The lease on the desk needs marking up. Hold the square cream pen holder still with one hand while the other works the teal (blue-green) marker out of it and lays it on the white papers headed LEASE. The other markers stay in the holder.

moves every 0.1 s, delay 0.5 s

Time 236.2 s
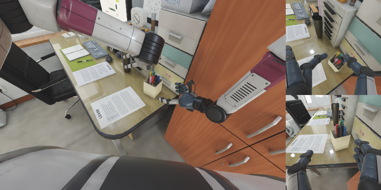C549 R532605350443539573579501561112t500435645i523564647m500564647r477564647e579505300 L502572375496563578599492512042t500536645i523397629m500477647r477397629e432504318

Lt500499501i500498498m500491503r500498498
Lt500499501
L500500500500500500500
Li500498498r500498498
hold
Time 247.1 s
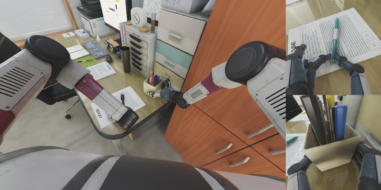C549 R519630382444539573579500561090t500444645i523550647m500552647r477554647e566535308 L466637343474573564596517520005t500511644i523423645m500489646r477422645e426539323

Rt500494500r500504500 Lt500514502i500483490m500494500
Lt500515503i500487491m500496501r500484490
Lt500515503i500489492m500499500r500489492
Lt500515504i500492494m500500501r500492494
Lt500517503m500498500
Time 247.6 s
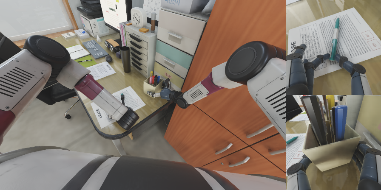C549 R519630382444539573579500561099t500440645i523555647m500557647r477560647e566535308 L466637343474573563596517520011t500513642i523421645m500484646r477421644e427539323

R503498497500501500500e498495500 L501497500500500499500t500519503i500496497m500496500r500496497
R509495492500502500500 L501488499500500498500t500518503m500498500r500498498
R515490483500503500500 L501473495501500496500t500523501m500491500
R519484474499504500500 L501459490502500494500t500510500m500489500
R519482469499504500500 L503452484502501493500t500503499m500488500r500498498
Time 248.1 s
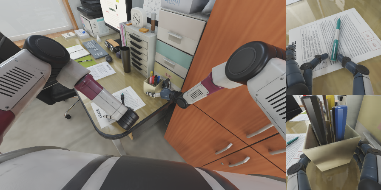C549 R519630382444539573579500561112t500434645i523563647m500564647r477564647e566535308 L466636343474573563596517520023t500520643i523401632m500479646r477400632e426539323

R519482468499504499500i500502500m500501500r500501500 L503452480501500493500t500500499m500490500r500497497
R517484470499504499500t500491500i500510500m500510500r500509500 L504457479501500494500t500504500m500488500e485477494
R516485473500504500500t500493501i500507501m500507501r500507501 L504464480501500495500t500513500m500483500
R510490482i500507500m500506500r500508500 L502476486501500496500t500519500m500477500
R505496492t500496500m500503500 L501489494t500526500m500474500
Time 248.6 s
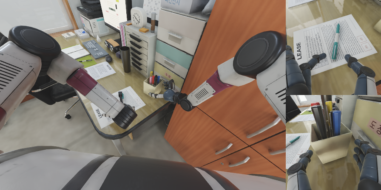C549 R524626376447540575582500557112t500434645i523563647m500564647r477564647e569528307 L466626341478573564597511520054t500542646i523397629m500471647r477400631e422532322

Rr500502499 Lt500524500m500480501
Lm500485499
hold
Lt500504499
hold
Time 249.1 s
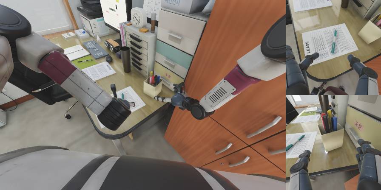C549 R532618362453541578586500551126t500427645i523572647m500572647r477572647e575517305 L468606331487574566598500519084t500551645i523397629m500450647r477399631e415520320

hold
hold
hold
hold
hold
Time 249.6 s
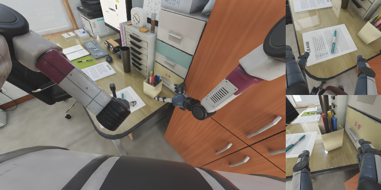C549 R533618361453540578586500552126t500424645i523574647m500574647r477574647e575517305 L468606331487574566598500520126t500575645i523397629m500427647r477399631e415520320

hold
hold
hold
hold
hold
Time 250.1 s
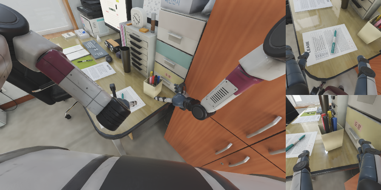C549 R533618361453541578586500552126t500424645i523574647m500574647r477574647e575517305 L468606331487574566598500520126t500576645i523397629m500426646r477399631e415520320

hold
hold
hold
hold
hold
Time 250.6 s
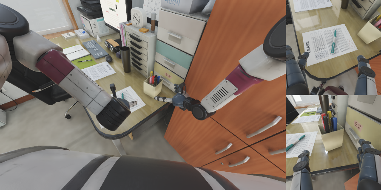C549 R533618361453541578586500552126t500424645i523574647m500574647r477574647e575517305 L468606331487574566598500520126t500576645i523397629m500426646r477399631e415520320

done
